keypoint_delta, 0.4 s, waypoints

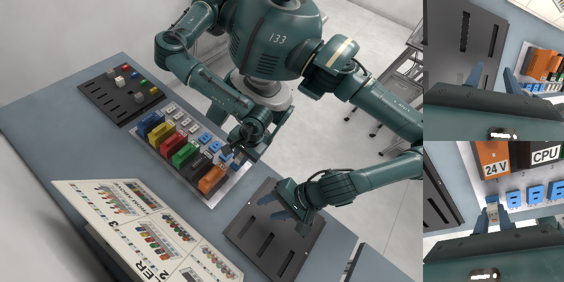R 165 625 339, 0 100 0, -75 0 66, 21. L 231 605 170, -42 91 3, -70 -34 63, 46. Base. Camera 668, 10 84 54, 99 -11 0

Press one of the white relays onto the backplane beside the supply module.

R498506498484500514516500486 L501499500 B500500500
